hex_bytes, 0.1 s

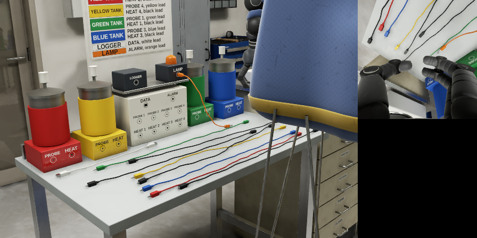R 319 383 1727, 6 99 15, -98 3 20, 22, tips 0 -23 159, 15 22 160, -15 22 160. Base. Camera 575, -1 28 96, 100 3 0

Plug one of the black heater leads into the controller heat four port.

7C178B8B481F8008BDDA4800800800800800800800800800800800800
